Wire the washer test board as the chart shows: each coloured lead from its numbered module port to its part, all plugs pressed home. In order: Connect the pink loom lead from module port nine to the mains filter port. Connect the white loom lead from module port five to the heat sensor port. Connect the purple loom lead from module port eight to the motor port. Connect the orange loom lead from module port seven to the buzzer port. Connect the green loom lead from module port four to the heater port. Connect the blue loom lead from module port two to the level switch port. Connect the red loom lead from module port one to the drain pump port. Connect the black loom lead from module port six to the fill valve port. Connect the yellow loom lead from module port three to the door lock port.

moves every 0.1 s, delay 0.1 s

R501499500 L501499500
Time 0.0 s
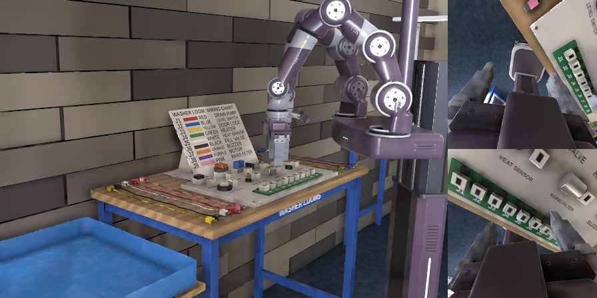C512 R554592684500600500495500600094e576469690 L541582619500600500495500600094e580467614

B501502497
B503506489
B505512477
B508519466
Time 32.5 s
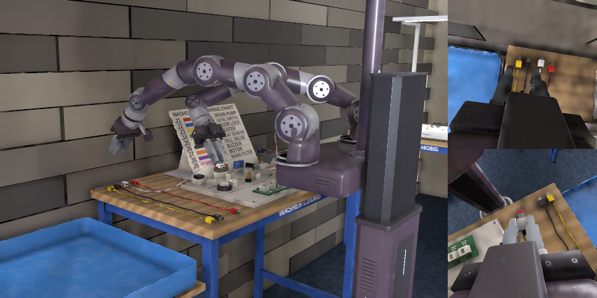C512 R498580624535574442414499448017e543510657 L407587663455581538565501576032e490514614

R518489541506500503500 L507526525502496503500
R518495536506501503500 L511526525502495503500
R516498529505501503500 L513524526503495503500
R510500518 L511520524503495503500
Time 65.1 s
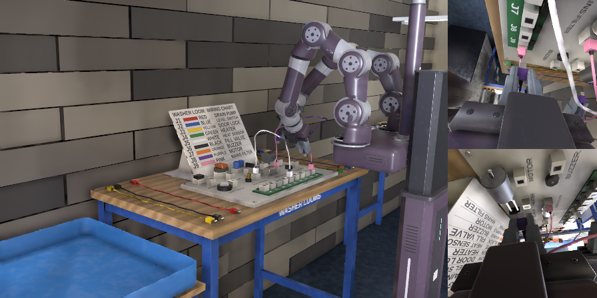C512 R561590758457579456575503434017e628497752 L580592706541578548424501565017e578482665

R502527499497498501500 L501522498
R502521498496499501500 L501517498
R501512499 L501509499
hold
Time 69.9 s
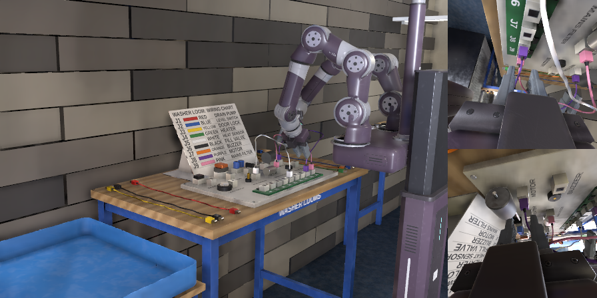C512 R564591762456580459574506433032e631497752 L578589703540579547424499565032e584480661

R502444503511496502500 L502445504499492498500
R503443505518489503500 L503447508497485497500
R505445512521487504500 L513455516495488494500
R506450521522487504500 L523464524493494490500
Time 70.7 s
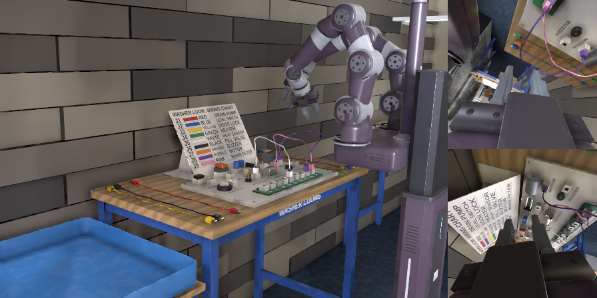C512 R568553776456589489586538466032e644481741 L590558717546580538416527547032e599468657

R508494539519483497500 L530504535478496487500
R509495540518483497500 L530504535478494490500
R511496540517483497500e496499513 L531506532477493493500e496509524
R511497540517483497500 L531508530477492495500
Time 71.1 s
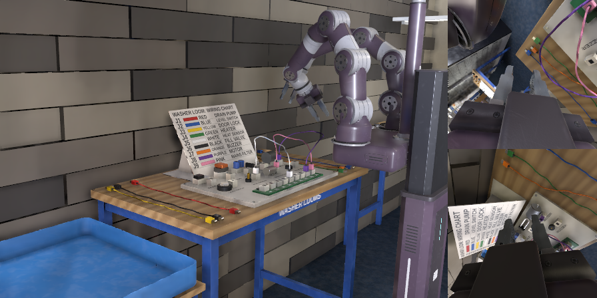C512 R571550795461592504592539504032e642481747 L604561734560579512421557523032e594475679

R511499540517482496500 L529513530476490497500
R509500540516482496540 L527518530475489500500
R507502540515483496540 L527523526474488502500
R506504539514483496540 L527527521474486504500
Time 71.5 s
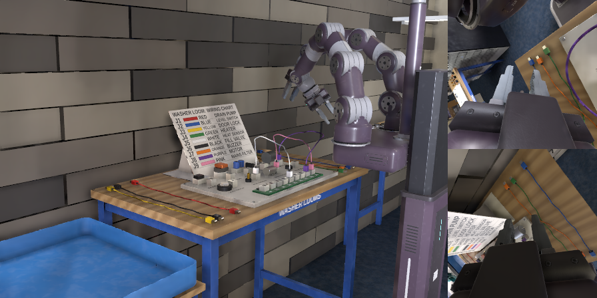C512 R575550811463592514589530533039e641483752 L615566745561579493421561494032e595483694

R503509536513482496515 L525532516474485506500
R498515532512481496500 L521537513474484508500
R491522524512482497500 L516540512474482510500
R485526516514482499500 L511541509474481512500
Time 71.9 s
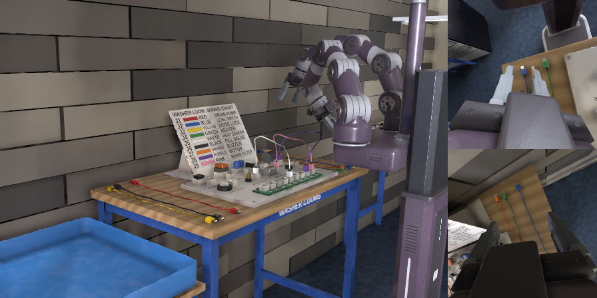C512 R576555827464591521578517561085e638489761 L626580753557578473421542455032e600498711

R482526509516482501500 L506540504474480514500
R483524503516484502500 L503537499476481514500
R487520501510491502500 L502532497485488509500
R492516500504497501500 L501525498
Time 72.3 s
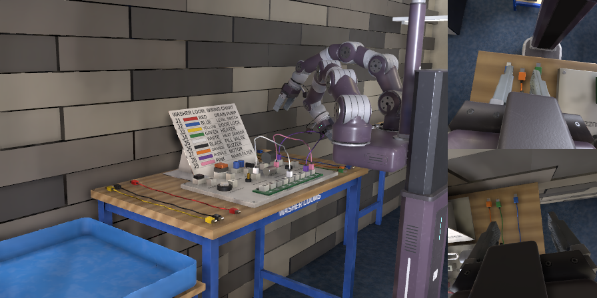C512 R569568832457585530558500581085e634497764 L629599756551575457436500423032e603519723

R496509500 L500514499
R499503499 L500504499501499500500
R500499498
hold
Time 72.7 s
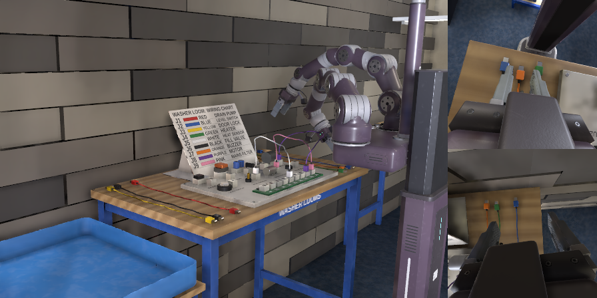C512 R567571833457584531557499582085e633498764 L629604756551575457437498422032e603522724

Le499499504
hold
hold
R499499498
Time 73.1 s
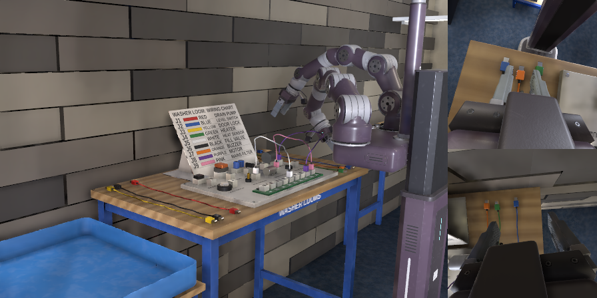C512 R567571833457584531557499582085e633499764 L629604756551575458438498422032e603521724

hold
hold
hold
L500508497497500496497
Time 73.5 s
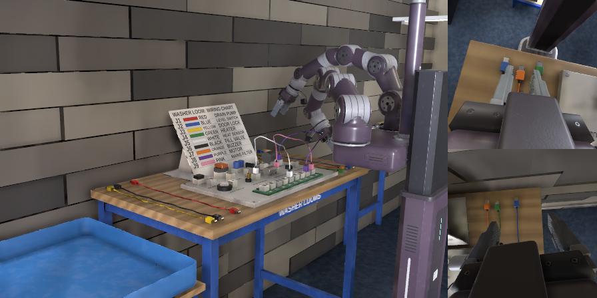C512 R567571833457584531557499582085e633499764 L629604756551575458438498422032e603521724

L501517496494500491500
L501520495494500489507
L502520496494499490500
R501498498 L502517497
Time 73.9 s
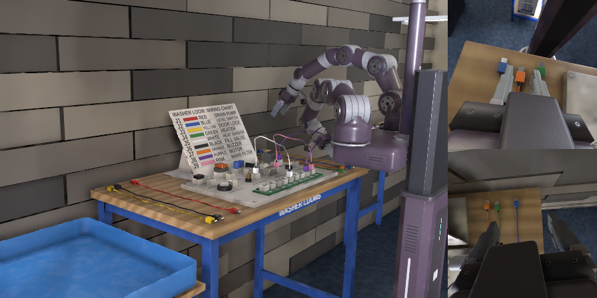C512 R566571833457584531557499582085e633499764 L629613755560563451437499422032e600537727

L501514497499500498500
L501510497
L500506498
L500504499
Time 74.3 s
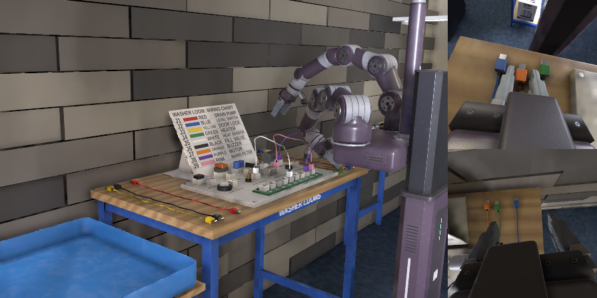C512 R567571833457584531557499582085e633498764 L630617754561561450437500422029e600542727

L500503499
L500501498
hold
L500501498500500500471
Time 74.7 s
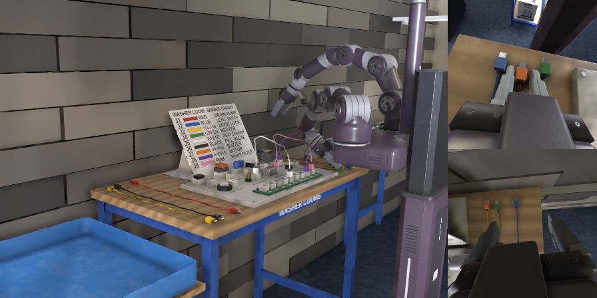C512 R567571833457584531557499582085e633498764 L630618754562561450437500422029e600543727

hold
hold
hold
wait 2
R498501498500500500460 L498489499501500501500
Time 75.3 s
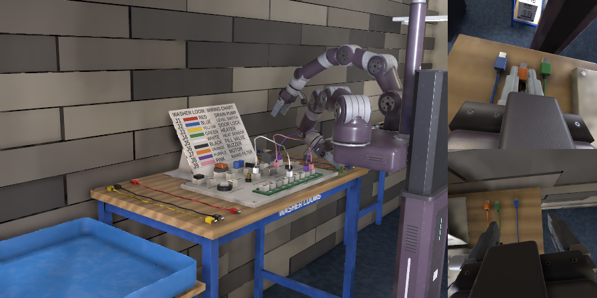C512 R567571833457584531557499582085e633499764 L629618754562561450437500422017e599543727

R495504497500500500460 L496475500501499501500
R493505495500500500460 L493462501502498503500
R491507493501500500479 L491455501502497505500
R488510492501501502500 L489453500503496506500
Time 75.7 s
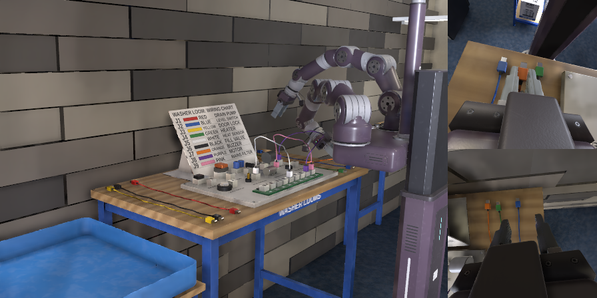C512 R564574832457584532557499582032e631500764 L627604755561565454440500420017e598527725

R485513492502503503500 L485454500503495505500
R479516491502503503500 L481455500503495505500
R474519490502503503500 L477457499503496506500
R471523489502503503500 L471462494503496506500
